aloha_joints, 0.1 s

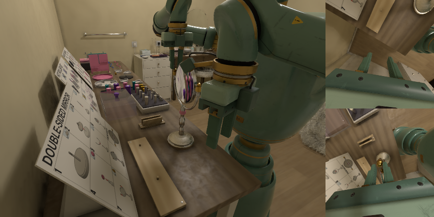R joints 111 43 -76 122 -118 130 136, 384 -161 308, 0 0 -100, -98 19 0, 19. L joints 97 45 -72 103 142 -135 -145, 492 224 254, 0 -1 -100, -95 -30 0, 45. Torso joints 285. Camera 721 429 459, -39 -80 -45, -90 43 2
[1.687, 0.787, -1.253, 1.795, 2.479, -2.349, -2.525, 0.41, 1.938, 0.749, -1.327, 2.136, -2.058, 2.271, 2.382, 0.17, 0.285]

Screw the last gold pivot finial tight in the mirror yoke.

[1.687, 0.787, -1.253, 1.795, 2.479, -2.349, -2.525, 0.41, 1.987, 0.755, -1.380, 2.131, -2.006, 2.216, 1.949, 0.17, 0.285]
